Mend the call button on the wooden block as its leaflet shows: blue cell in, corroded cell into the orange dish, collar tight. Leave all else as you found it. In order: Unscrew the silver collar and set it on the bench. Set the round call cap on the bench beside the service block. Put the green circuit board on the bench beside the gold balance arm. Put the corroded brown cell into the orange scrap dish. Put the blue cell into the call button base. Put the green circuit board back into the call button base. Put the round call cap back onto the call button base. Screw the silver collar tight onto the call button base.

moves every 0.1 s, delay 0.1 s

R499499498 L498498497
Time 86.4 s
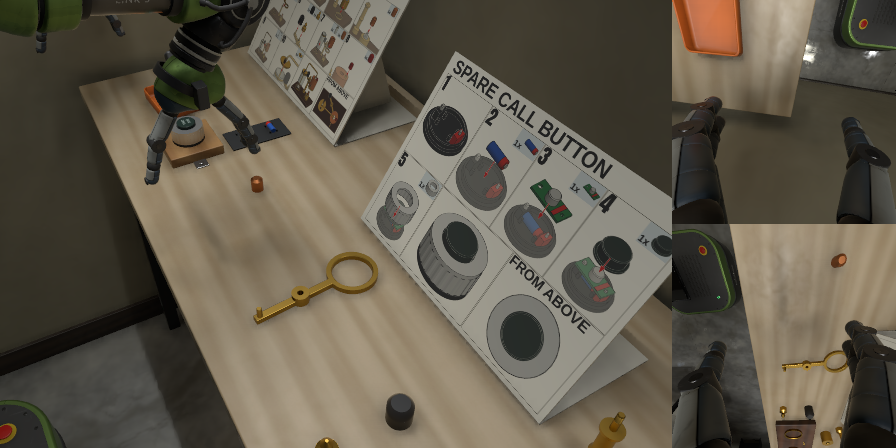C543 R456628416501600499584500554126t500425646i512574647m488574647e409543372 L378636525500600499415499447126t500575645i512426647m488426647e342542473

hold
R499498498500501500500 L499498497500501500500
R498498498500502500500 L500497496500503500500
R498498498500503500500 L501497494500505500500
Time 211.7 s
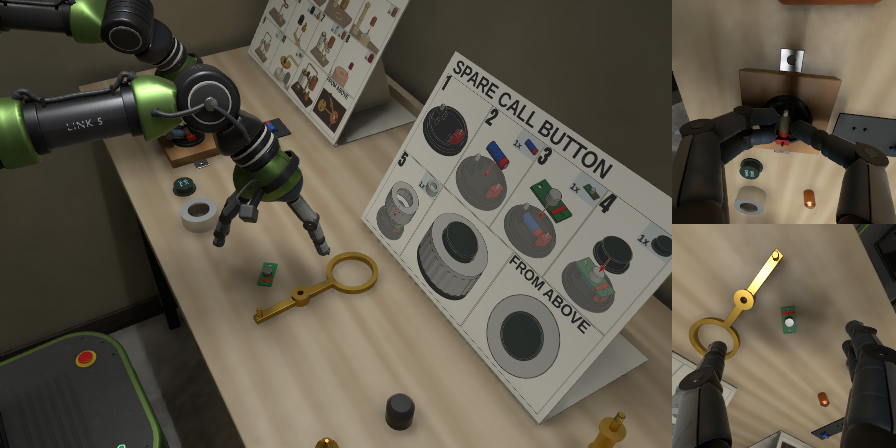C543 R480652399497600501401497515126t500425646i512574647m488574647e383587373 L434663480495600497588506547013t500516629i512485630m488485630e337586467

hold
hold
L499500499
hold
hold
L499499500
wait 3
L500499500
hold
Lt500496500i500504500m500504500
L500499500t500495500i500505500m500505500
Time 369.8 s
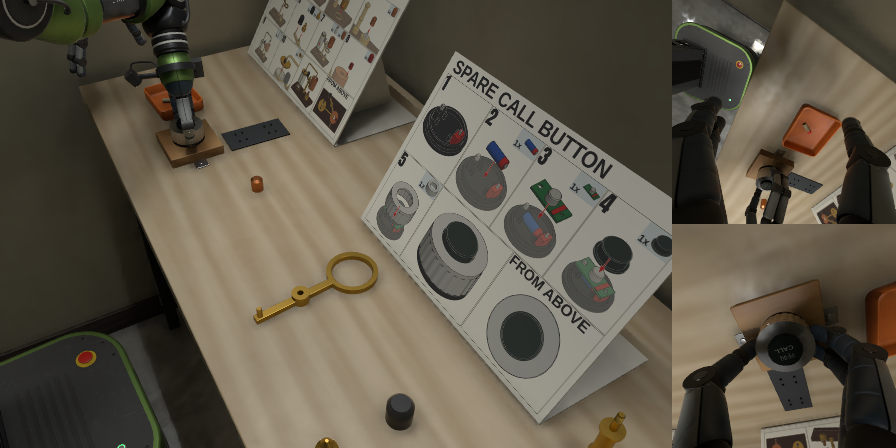C543 R434659480502600501480500598050t500466645i512534646m488534646e403571422 L394641517500600501561500579126t500575645i512426647m488426647e310585456

R498500500500537501500
R498500500500535501500
R498500500500533501500
R498500500500530501500
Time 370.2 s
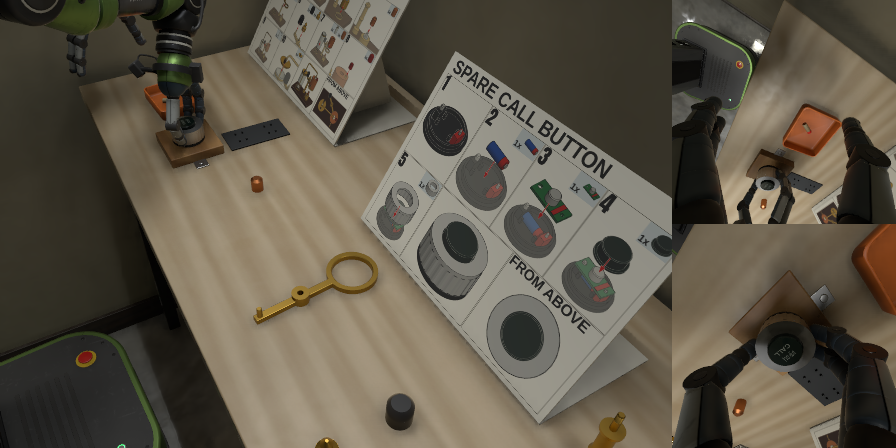C543 R434659480501600500518500598050t500466645i512534646m488533646e406569424 L393641517500600501561500579126t500575645i512426647m488426647e310585456

R498500500501528501500
R498500500501525500500
R498500501501523500500
R498500501500521501500
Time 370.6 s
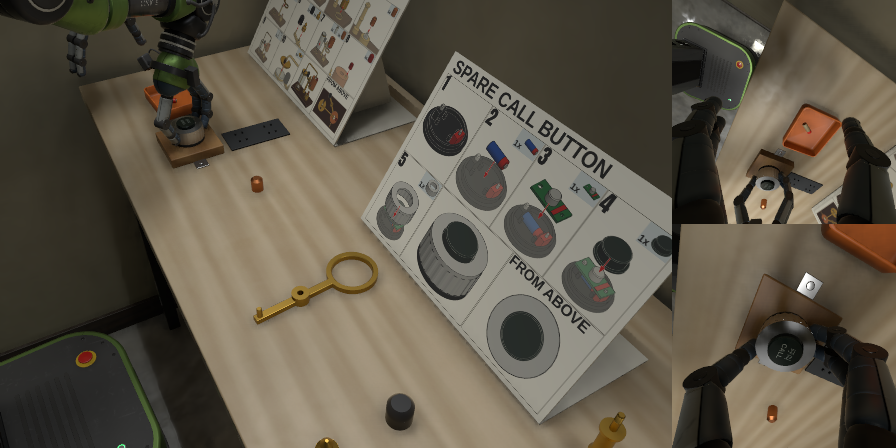C543 R434659480501600500550500586050t500467645i512534646m488534646e409569423 L393641517500600501561500579126t500575645i512426647m488426647e310585456

R498500501500520501500
R498499501501518501500
R498499501501516500500
R498499501501515500500
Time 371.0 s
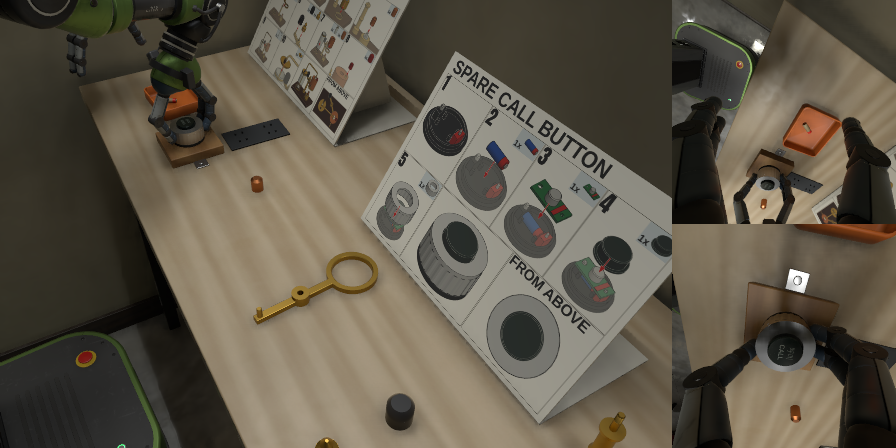C543 R434659480501600499570500572050t500467645i512534646m488534646e410569422 L393641517500600501561500579126t500575645i512426647m488426647e310585456

R498499501501515500500
R499499501501515501500
R499499501501515501500
R499499501501514500500
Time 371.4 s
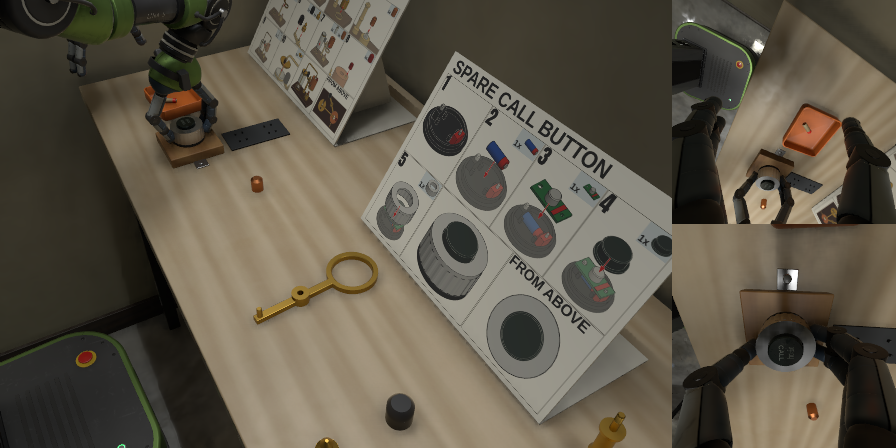C543 R434659480501600499582499558050t500467645i512535646m488534646e410571420 L394641517500600501561500579126t500575645i512426647m488426647e310585456

R499499501501514500500
R499499501501515500500
R499499501501515500500
R499499501501515500500
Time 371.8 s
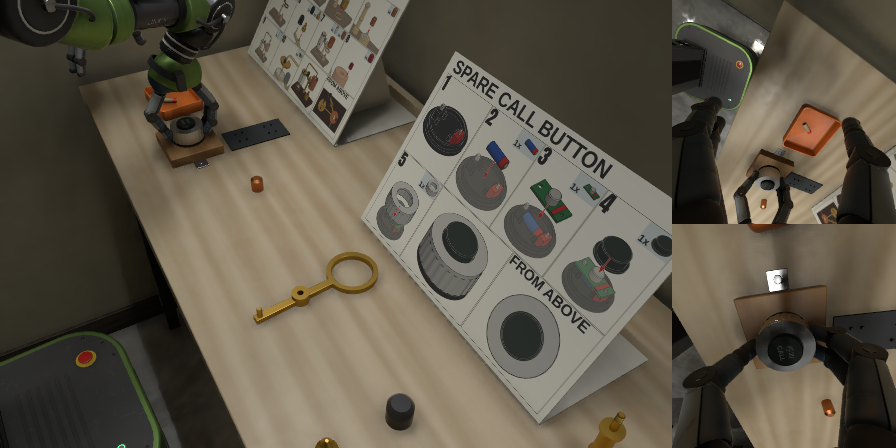C543 R434659480501600499591499542050t500467645i512534646m488534646e410572417 L393641517500600501561500579126t500575645i512426647m488426647e310585456

R499499501501515501500
R499499501501515501500
R499499501500515500500
R499499501500515500500
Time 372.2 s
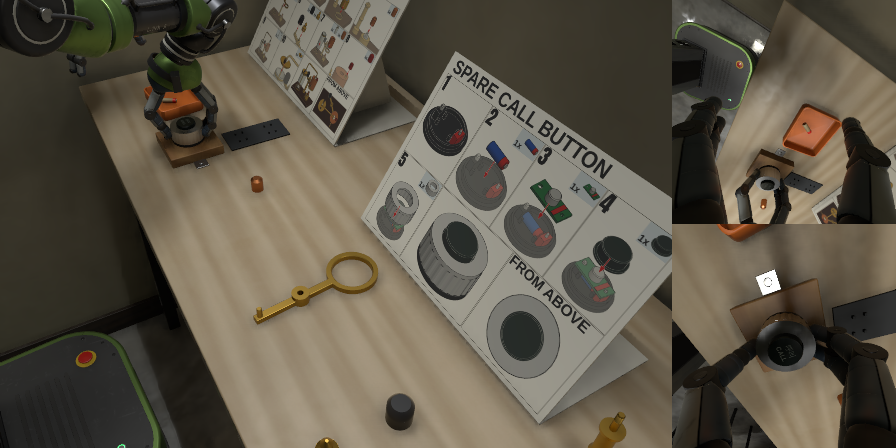C543 R434659480500600499597500525050t500467645i512535646m488534646e409574414 L393641517500600501561500579126t500575645i512426647m488426647e310585456

R499499501501515500500
R499499501501515500500
R499499501501515500500
R500499501501515500500
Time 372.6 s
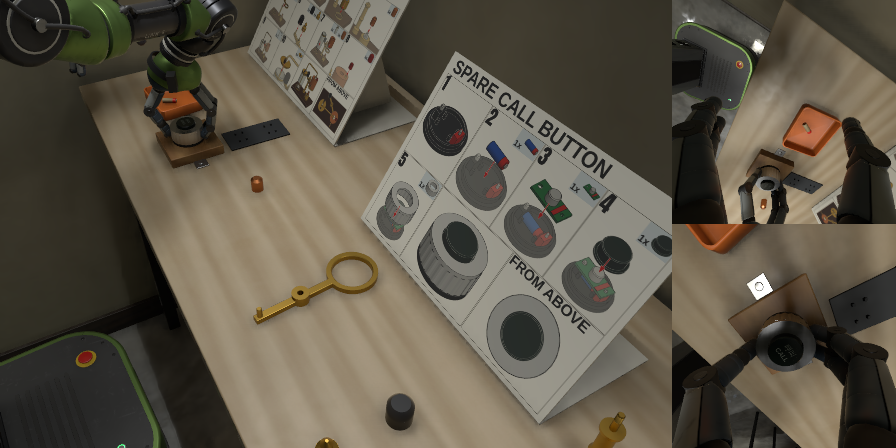C543 R434659480501600499600499508050t500467645i512535646m488534646e408575411 L393641517500600501561500579126t500575645i512426647m488426647e310585456

R500499501501514500500
R500499501501515500500
R500499501501515500500
R500499501501515500500
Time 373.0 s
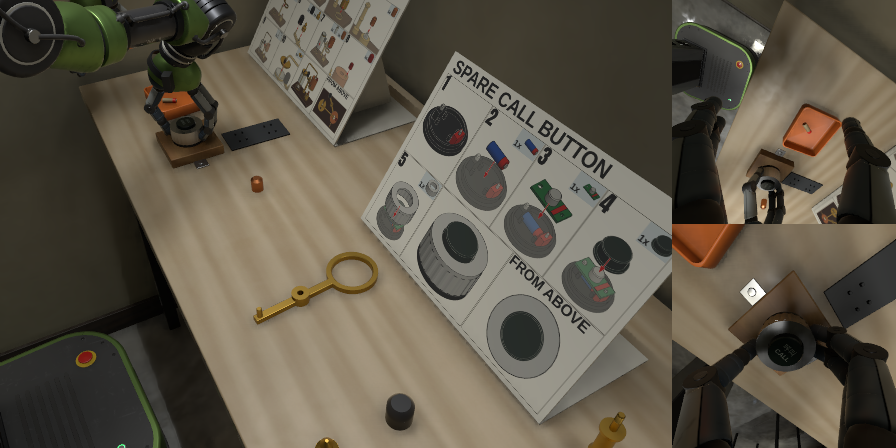C543 R434659480500600499599499490050t500467645i512535646m488534646e407577409 L393641517500600501561500579126t500575645i512426647m488426647e310585456

R500500501501515500500
R500500501501515500500
R501499501501515500500
R500500501501515500500
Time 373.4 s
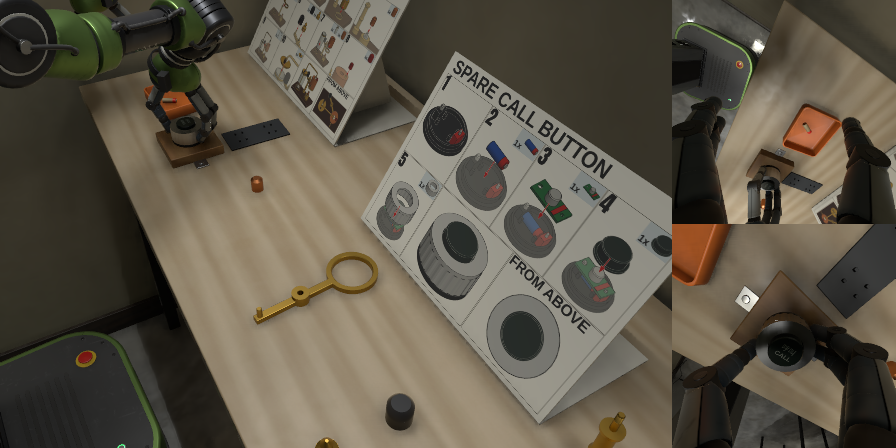C543 R434659480500600499596499472050t500467645i512535646m488534646e405579405 L393641517500600501561500579126t500575645i512426647m488426647e310585456

R500500501500514500500
R500500501500512500500
R500500501501509500500
R500499501501507500500
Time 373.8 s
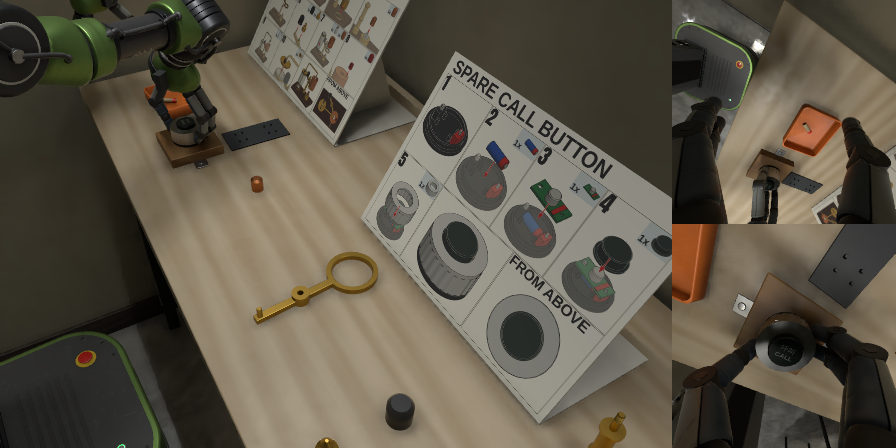C543 R434659480500600499590499457050t500467645i512534646m488534646e404580403 L393641517500600501561500579126t500575645i512426647m488426647e310585456

R500499501501506500500
R499500499500498500500
hold
hold
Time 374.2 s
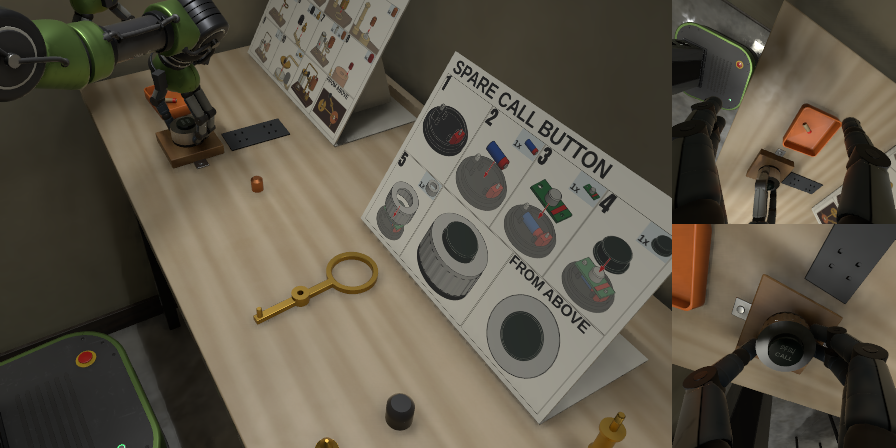C543 R434659480500600499588500452050t500467645i512535646m488534646e403580402 L393641517500600501561500579126t500575645i512426647m488426647e310585456

hold
hold
R500500500500501500500
R500500500500502500500
R500500500500502500500
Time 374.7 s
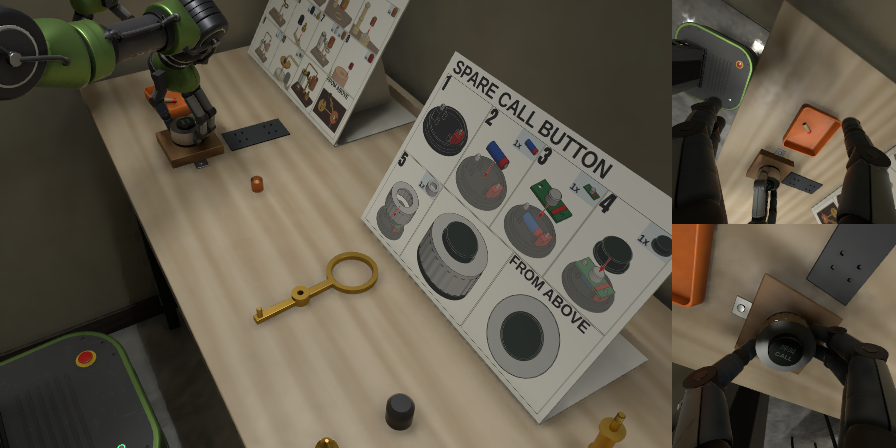C543 R434659480500600499589499454050t500467645i512535646m488534646e404580402 L393641517500600501561500579126t500575645i512426647m488426647e310585456

R500500500500502500500
R500500500500502500500
R500500500500503500500
R500500500501503500500
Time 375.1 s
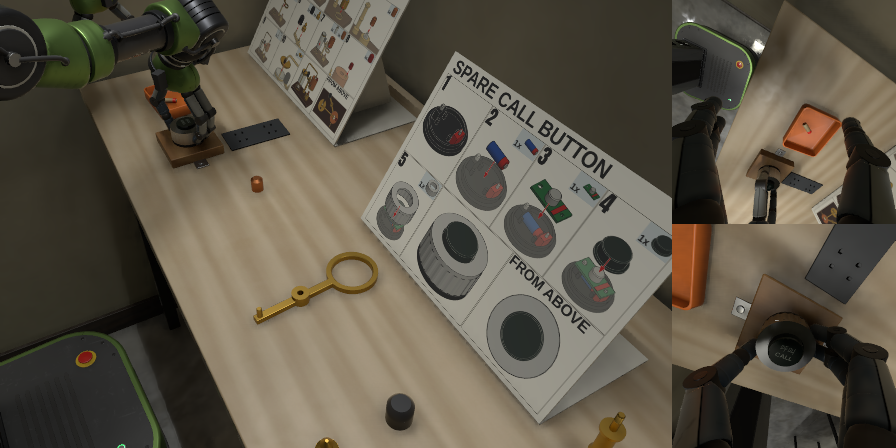C543 R434659480500600498588499452050t500467645i512535646m488534646e403580402 L393641517500600501561500579126t500575645i512426647m488426647e310585456

R500500500501503500500
R499500500501504500500t500522494i500480495
R499500500500504500500
hold
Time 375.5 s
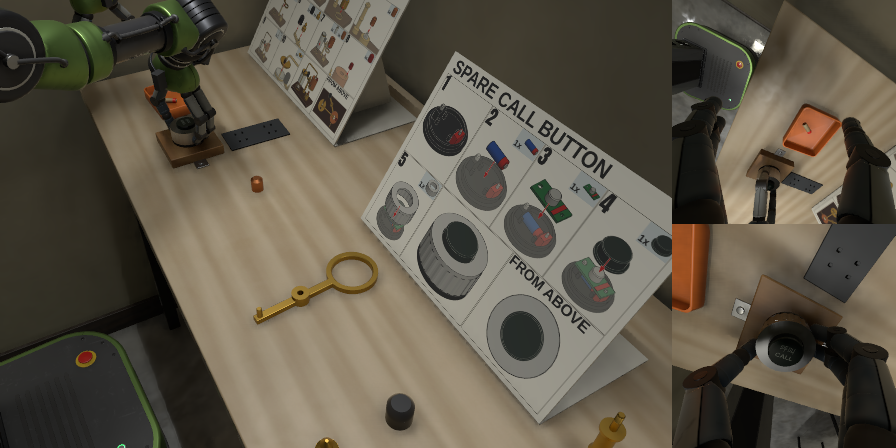C543 R434659480500600499586499450050t500467645i512535646m488534646e403581401 L393641517500600501561500579126t500575645i512426647m488426647e310585456

hold
R499500500500502500500
hold
hold
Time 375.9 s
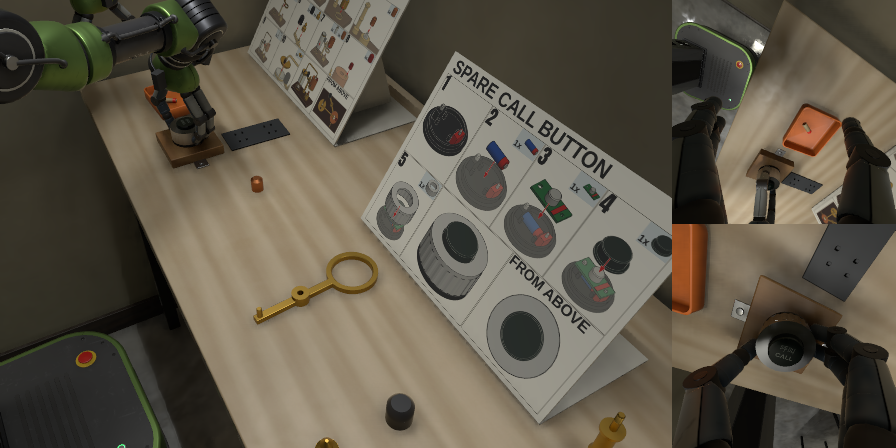C543 R434659480500600498585499448050t500467645i512534646m488534646e403581401 L393641517500600501561500579126t500575645i512426647m488426647e310585456

R499500500500502500500
R500500500500503500500
hold
R499499500501503500500
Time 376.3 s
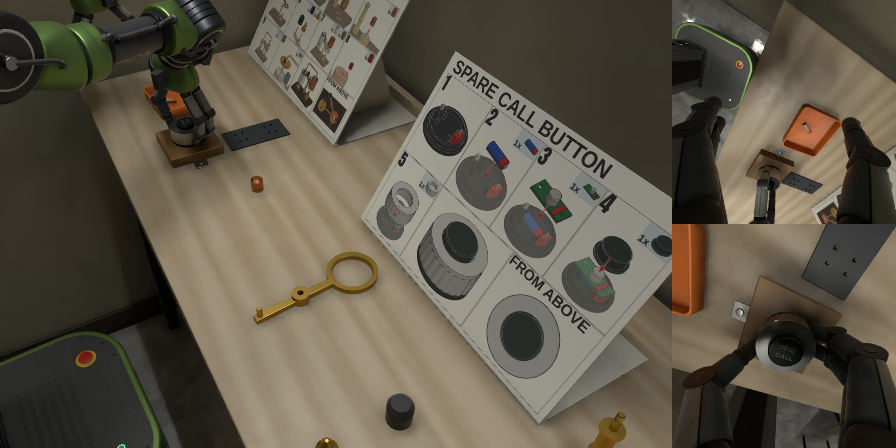C543 R434659480500600498585499447050t500467645i512534646m488534646e403581401 L393641517500600501561500579126t500575645i512426647m488426647e310585456

hold
hold
hold
R500499500500502500500
R500499500500503500500
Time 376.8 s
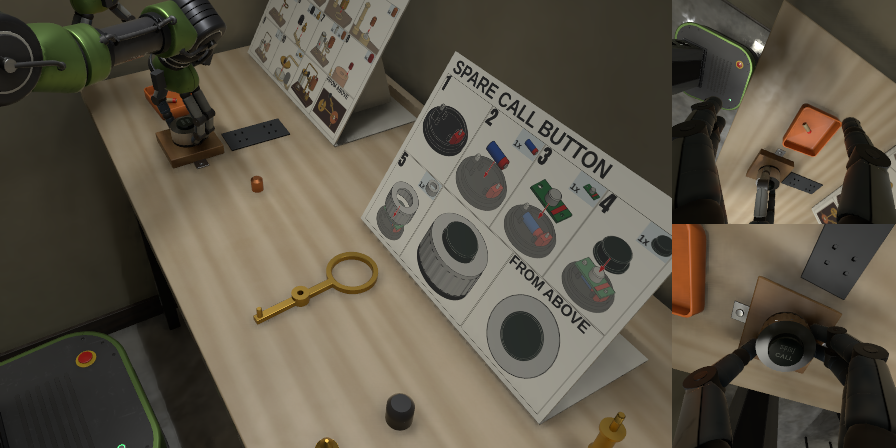C543 R434659480500600499584499446050t500467645i512535646m488534646e402581401 L393641517500600501561500579126t500575645i512426647m488426647e310585456

R500499500500504500500
R500500500500504500500
hold
R500499500500504500500
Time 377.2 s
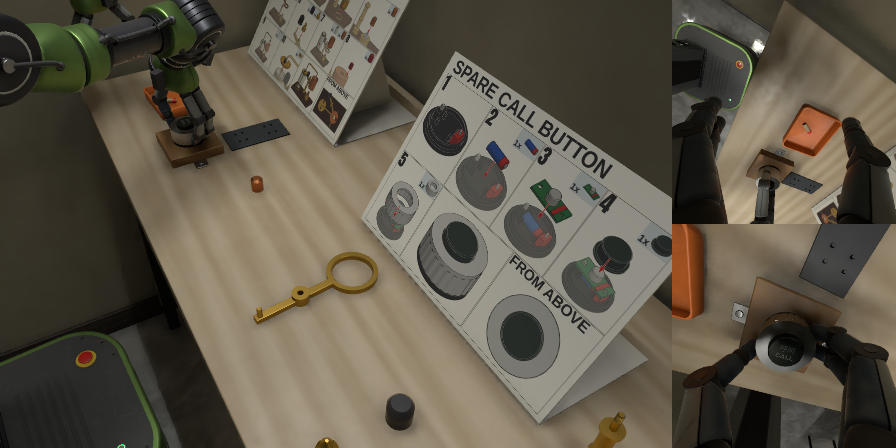C543 R434659480500600499583499444050t500467645i512534646m488534646e402581400 L393641517500600501561500579126t500575645i512426647m488426647e310585456

hold
R500499499500504500500
R500499500501504500500
R500499500501504500500
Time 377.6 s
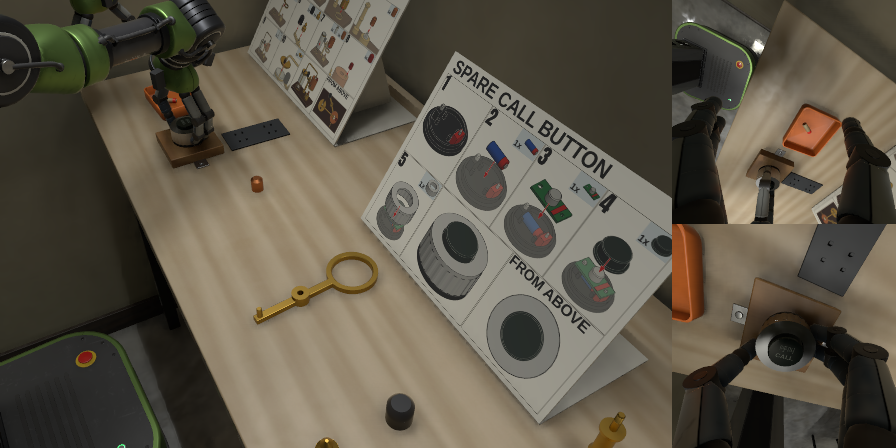C543 R434659480500600498581499441050t500467645i512534646m488534646e402581400 L393641517500600501561500579126t500575645i512426647m488426647e310585456

R500499500500504500500
R499499499500504500500
hold
R499500499500503500500
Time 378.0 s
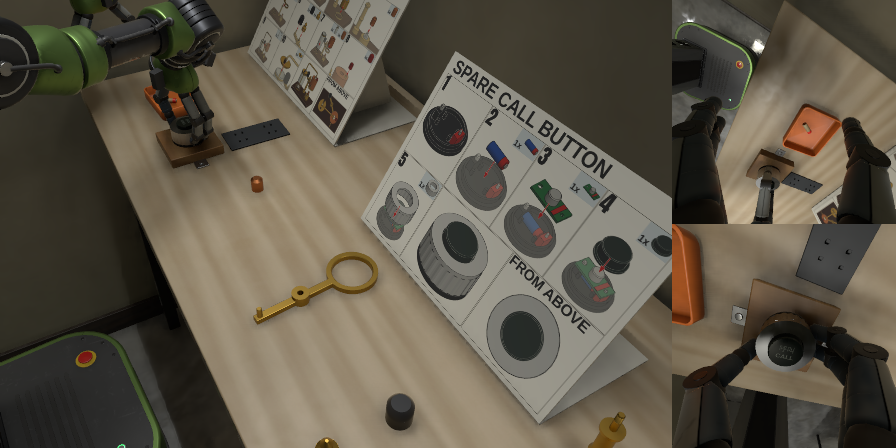C543 R434659480500600499579499439050t500467645i512534646m488534646e402581399 L393641517500600501561500579126t500575645i512426647m488426647e310585456

R500499499500504500500
hold
hold
hold
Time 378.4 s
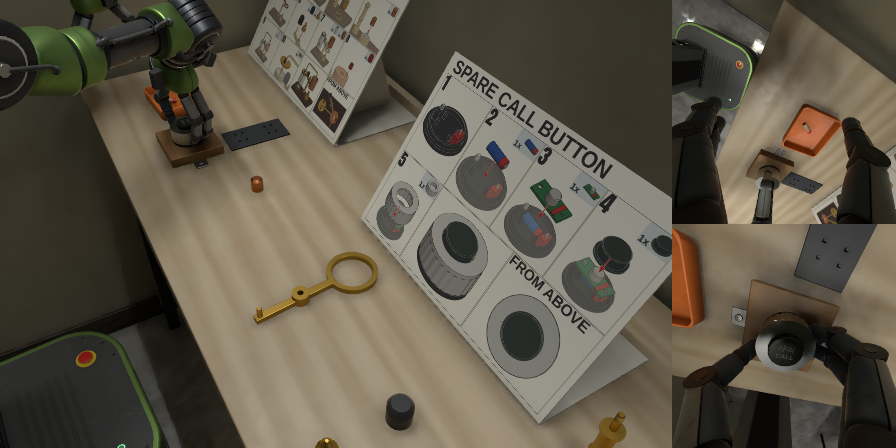C543 R434659480500600499577499437050t500467645i512534646m488534646e401582399 L393641517500600501561500579126t500575645i512426647m488426647e310585456

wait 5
R500499499500503500500
R500499498500504500500
R500499499500505500500
R500499499500505500500
R500499499500505500500
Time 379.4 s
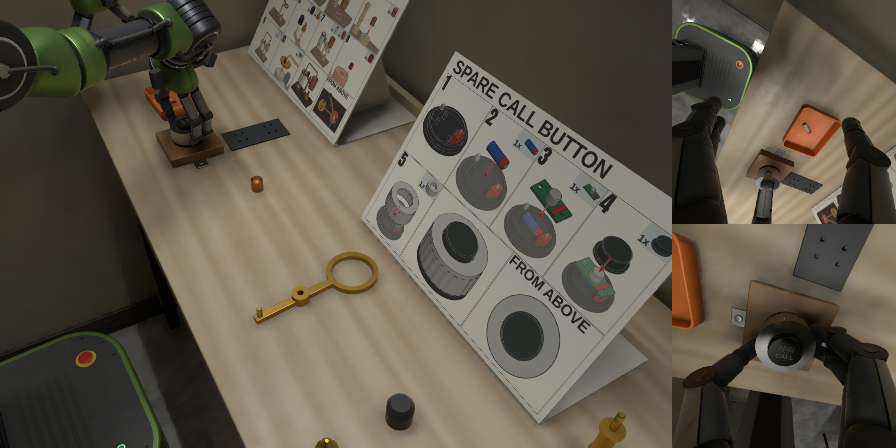C543 R434659480500600498576499435050t500467645i512534646m488533646e401582399 L393641517500600501561500579126t500575645i512426647m488426647e310585456

R500499499501505500500
hold
R500499499500504500500
hold
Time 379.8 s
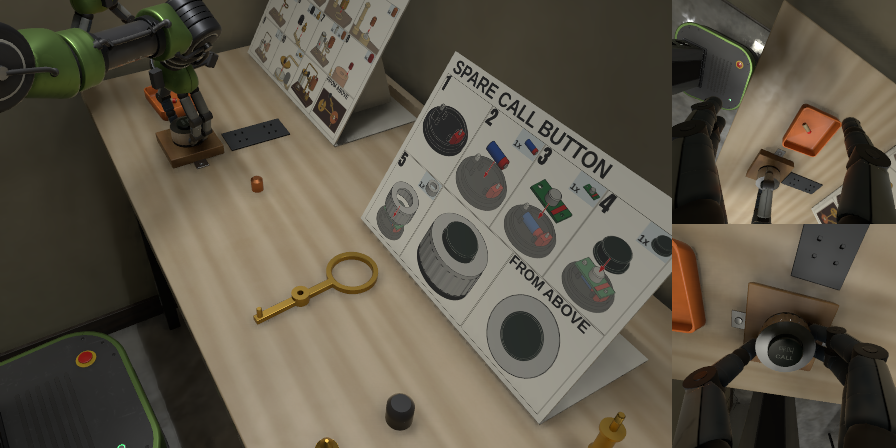C543 R434659480500600499574499432050t500467645i512534646m488534646e401582398 L393641517500600501561500579126t500575645i512426647m488426647e310585456

R500499499500504500500
hold
hold
R500499499500500500500
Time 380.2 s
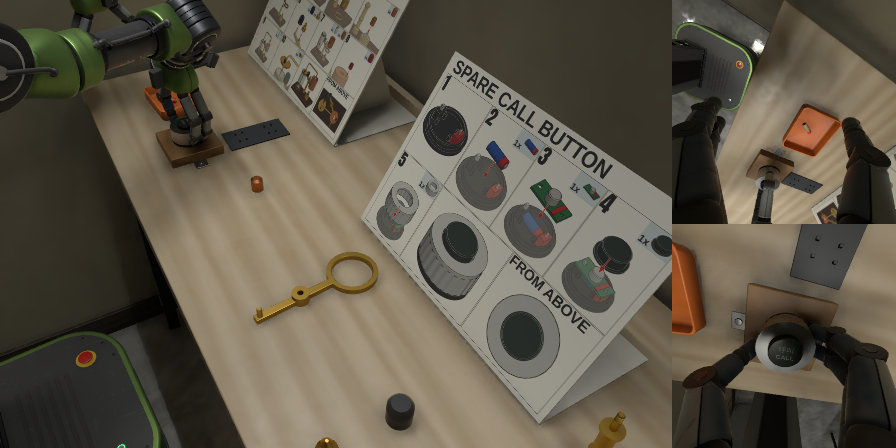C543 R434659480500600499573499431050t500467645i512534646m488534646e401582398 L393641517500600501561500579126t500575645i512426647m488426647e310585456

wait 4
Rt500520495i500483496m500483497
Rt500509499i500492499m500492499
Rt500499500i500501500m500501500
Rt500498500i500502500m500502500
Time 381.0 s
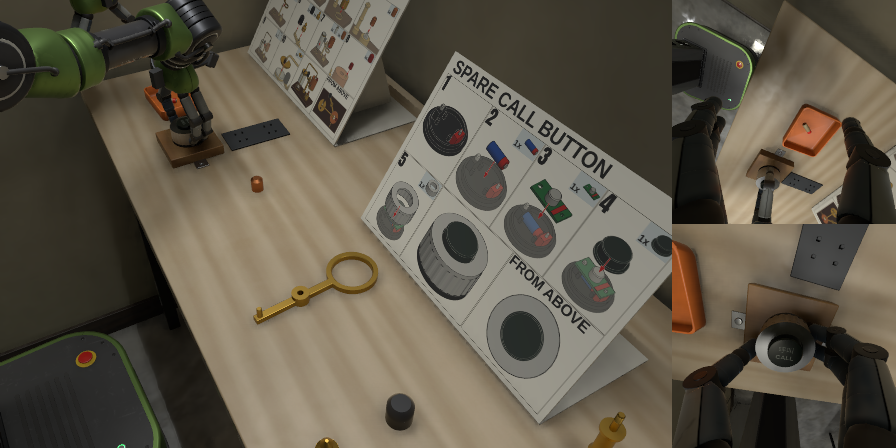C543 R434659480500600499573499432051t500466645i512534646m488534647e401582398 L393641517500600501561500579126t500575645i512426647m488426647e310585456

R499500499t500498500i500503500m500503500
Rt500497500i500504500m500504500
Rt500493500i500506500m500506500
hold
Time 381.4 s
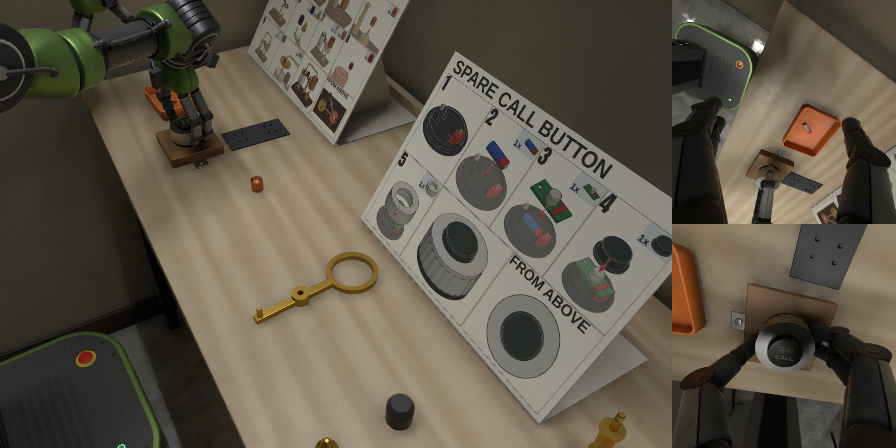C543 R434659480500600499573499431059t500462645i512538646m488538646e401582398 L393641517500600501561500579126t500575645i512426647m488426647e310585456

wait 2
Ri500502500m500502500
R500497499t500498500i500502500m500503500
R500494499m500502500
R500487499t500496500i500504500m500504500
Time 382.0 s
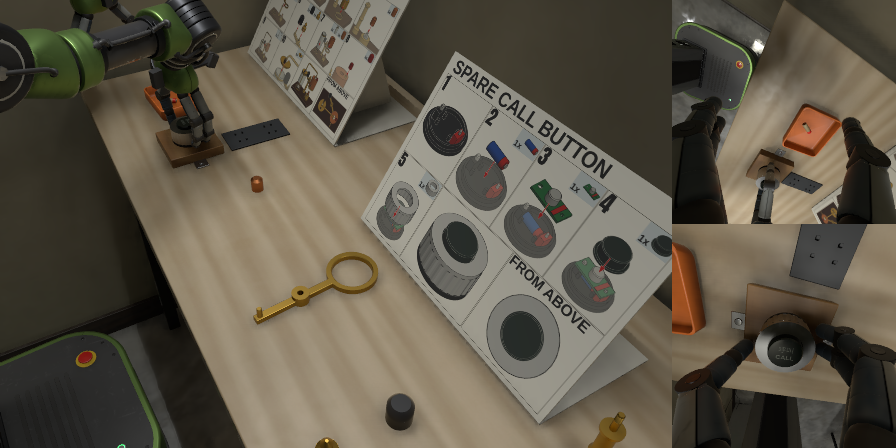C543 R434659480500600499573499431070t500456645i512543646m488543646e401582398 L393641517500600501561500579126t500575645i512426647m488426647e310585456

R499481500t500499500i500501500m500501500
R500473499501501500500t500495500i500505500m500505500
R500469498501502500500t500499500i500501500m500501500
R503470489501504500500t500494500i500506500m500506500
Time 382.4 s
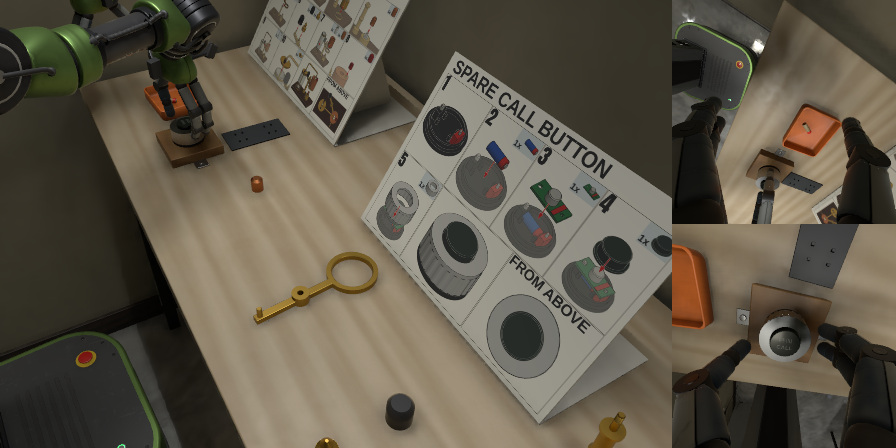C543 R434652480500600499572500431077t500452645i512546646m488547647e399583396 L393641517500600501561500579126t500575645i512426647m488426647e310585456

R504475477500507500500t500499500i500501500m500501500
R506482467500509500500t500494500i500507500m500506500
R507486462500510500500t500499500i500501500m500501500
R508490460500509500500t500493500i500507500m500507500
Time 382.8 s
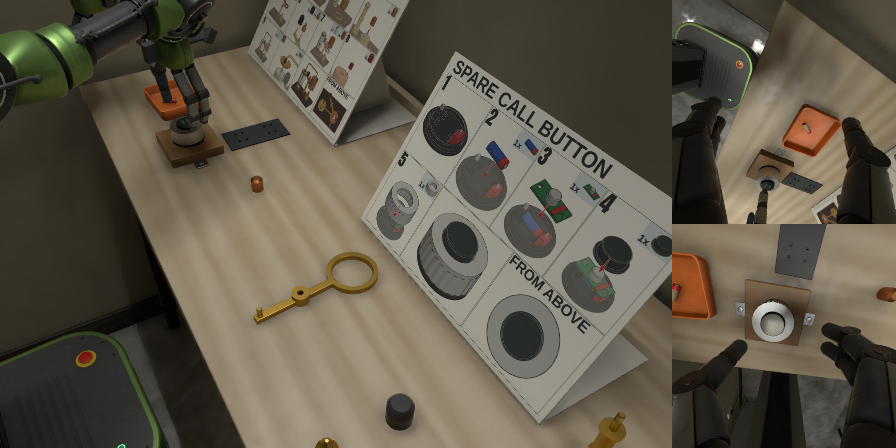C543 R435645474500600500567500426083t500449645i512549646m488550647e397584390 L393641517500600500561500579126t500575645i512426647m488426647e310585456

R508492459499509500500t500499500i500501500m500501500
R509494459499508500500t500493500i500507500m500507500
R509495459499507500500t500499500i500502500m500502500
R509496460500506500500t500493500i500507500m500507500
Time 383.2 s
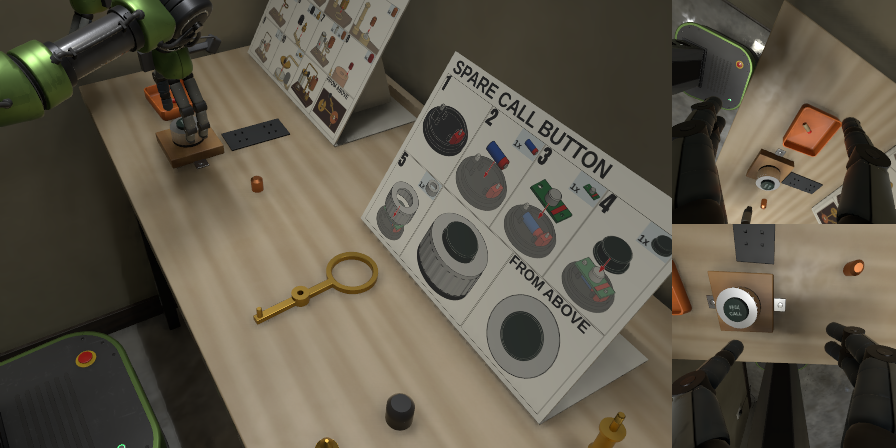C543 R439641460500600500559500419093t500444645i512554647m488554647e391586381 L393641517500600501561500579126t500575645i512426647m488426647e310585456

R508496460500506500500t500498500i500502500m500502500
R508496460500506500500t500493500i500507500m500507500
R508496460499506499500t500498500i500502500m500502500
R508496460499505499500t500493500i500507500m500507500
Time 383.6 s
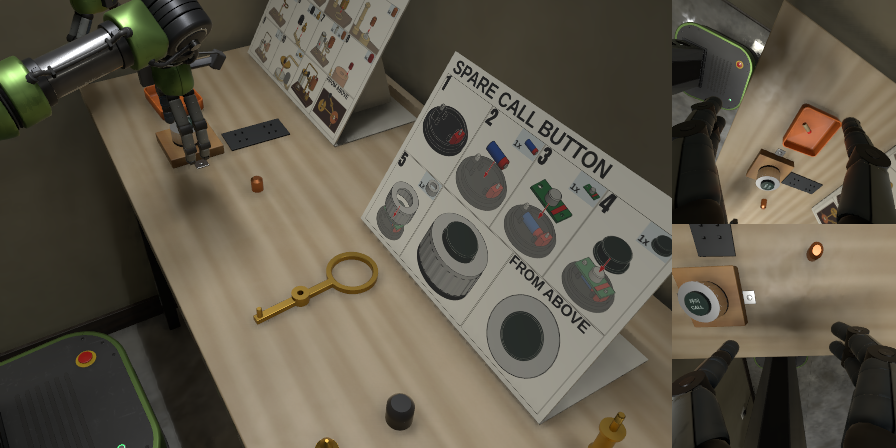C543 R442640446499600500553501415104t500439645i512560647m488560647e386587374 L393641517500600501561500579126t500575645i512426647m488426647e310585456

R508496460499505500500t500498500i500502500m500502500
R509497460500506500500t500494500i500506500m500506500
R510498461500506500500t500498500i500502500m500502500
R510499461499506500500t500494500i500506500m500506500
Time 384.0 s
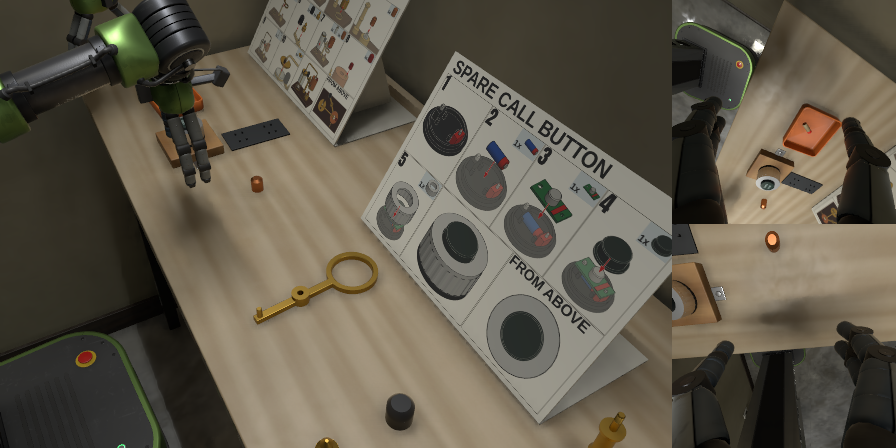C543 R445639433499600500547501412115t500433645i512566647m488566647e380587370 L393641517500600501561500579126t500575645i512426647m488426647e310585456

R510499463499505499500t500498500i500502500m500502500
R508500466499505500500t500494500i500506500m500505500
R506500470499504500500t500496500i500504500m500504500
R504499476499503500500
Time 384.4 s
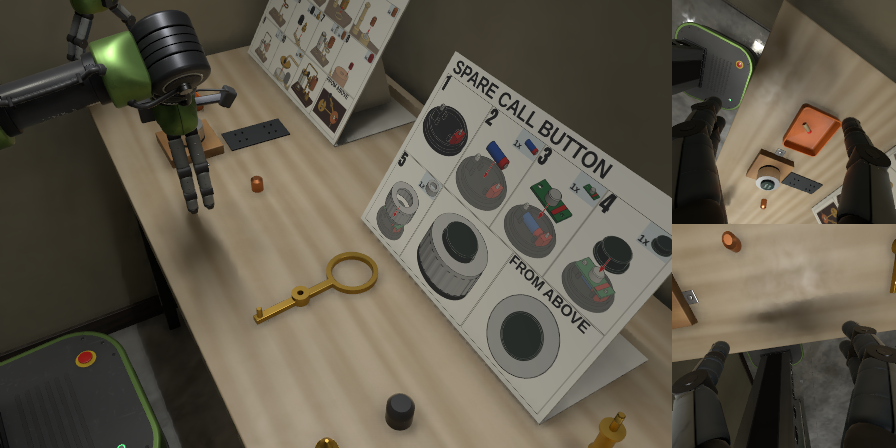C543 R449639420500600500541500409126t500428645i512571647m488571647e376586369 L394641517500600501561500579126t500575645i512426647m488426647e310585456

R503499483500502499500
R502499490
hold
hold
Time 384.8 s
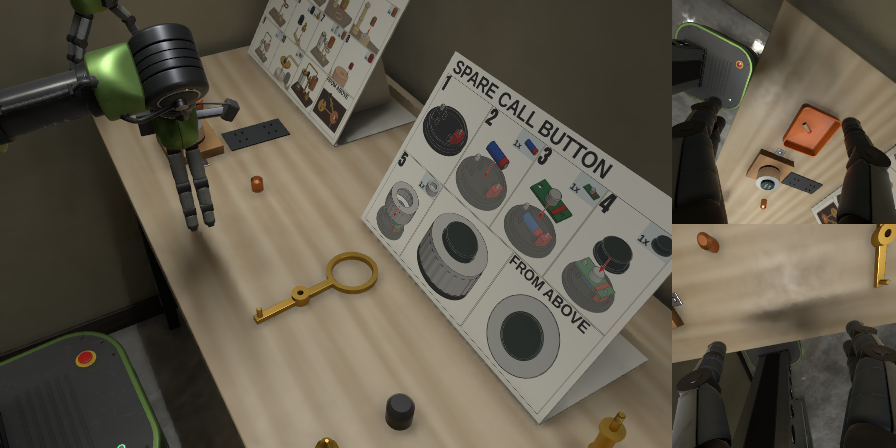C543 R450639413500600500538500407126t500425645i512574647m488574647e374586370 L393641517500600501561500579126t500575645i512426647m488426647e310585456

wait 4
R498500500
hold
hold
hold
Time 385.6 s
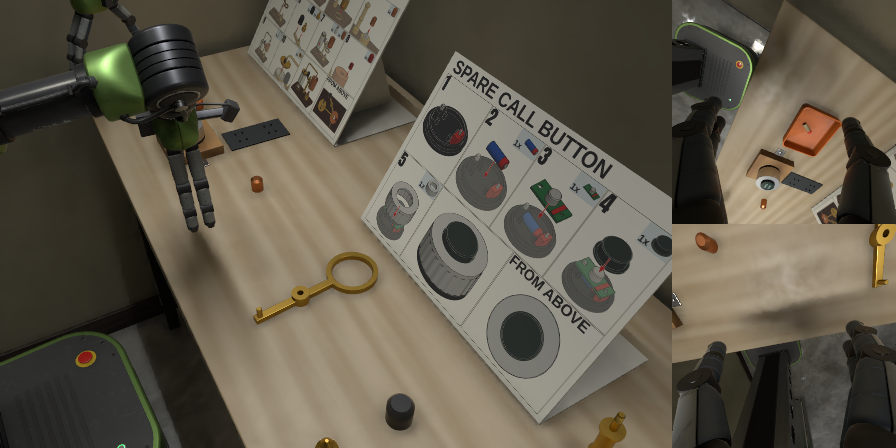C543 R450639413500600500538500407126t500425645i512574647m488574647e374586370 L393641517500600501561500579126t500575645i512426647m488426647e310585456

hold
hold
hold
hold
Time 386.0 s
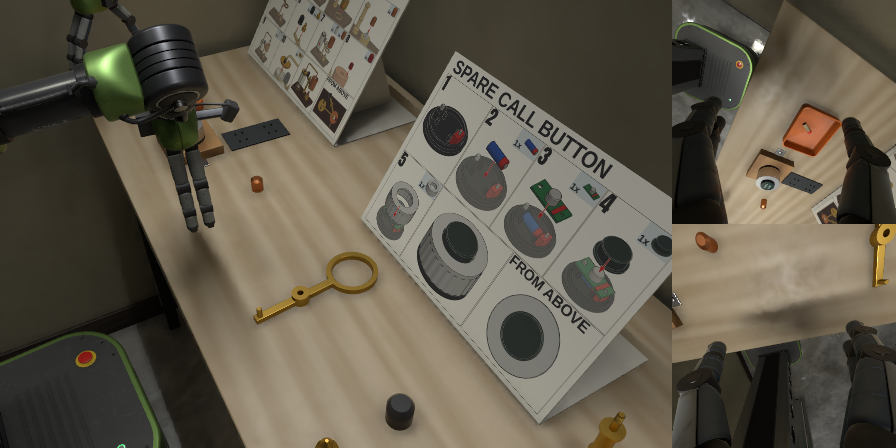C543 R450639413500600500538500407126t500425645i512574647m488574647e374586370 L393641517500600501561500579126t500575645i512426647m488426647e310585456

hold
hold
hold
hold
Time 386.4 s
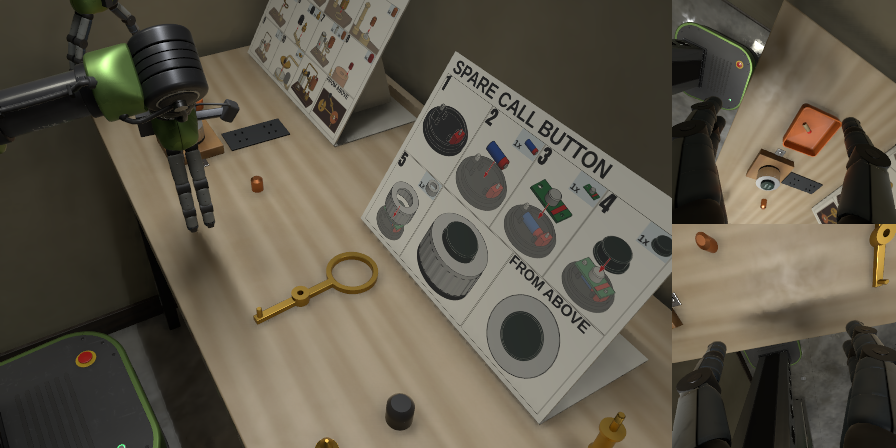C543 R450639413500600500538500407126t500425645i512574647m488574647e374586370 L393641517500600501561500579126t500575645i512426647m488426647e310585456

done
